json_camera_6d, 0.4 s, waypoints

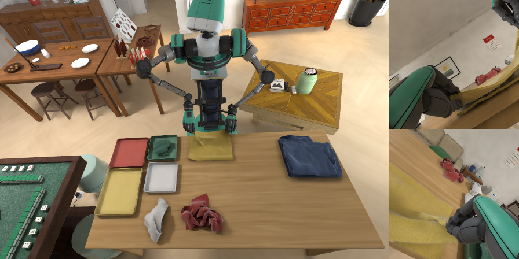R -13 7 1269, 9 79 61, -3 61 -79, 0, tips 16 45 124, 22 48 125, 4 52 127, -13 47 122, -28 49 110. L 231 13 1325, -14 98 -14, 18 16 97, 0, tips 15 -36 125, 23 -51 126, 3 -51 126, -12 -47 122, -28 -49 109. Base. Camera 1108, -9 -61 -79
{"right": {"position": [-0.013, 0.007, 1.269], "rotation": [0.995, -0.057, -0.076, -0.026, 0.610, -0.792], "gripper": 0.000, "thumb": [0.016, 0.045, 0.124], "index": [0.022, 0.048, 0.125], "middle": [0.004, 0.052, 0.127], "ring": [-0.013, 0.047, 0.122], "little": [-0.028, 0.049, 0.110]}, "left": {"position": [0.231, 0.013, 1.325], "rotation": [-0.973, -0.116, 0.200, 0.180, 0.165, 0.970], "gripper": 0.000, "thumb": [0.015, -0.036, 0.125], "index": [0.023, -0.051, 0.126], "middle": [0.003, -0.051, 0.126], "ring": [-0.012, -0.047, 0.122], "little": [-0.028, -0.049, 0.109]}, "base": [0.000, 0.000, 0.000]}

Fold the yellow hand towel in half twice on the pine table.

{"right": {"position": [-0.020, 0.018, 1.300], "rotation": [0.992, -0.003, -0.123, -0.094, 0.624, -0.776], "gripper": 0.000, "thumb": [0.018, 0.065, 0.115], "index": [0.020, 0.038, 0.120], "middle": [0.005, 0.043, 0.123], "ring": [-0.013, 0.048, 0.122], "little": [-0.028, 0.049, 0.110]}, "left": {"position": [0.230, 0.013, 1.325], "rotation": [-0.973, -0.115, 0.200, 0.180, 0.165, 0.970], "gripper": 0.000, "thumb": [0.018, -0.060, 0.116], "index": [0.020, -0.037, 0.120], "middle": [0.004, -0.045, 0.123], "ring": [-0.012, -0.047, 0.122], "little": [-0.028, -0.049, 0.109]}, "base": [0.000, 0.000, 0.000]}
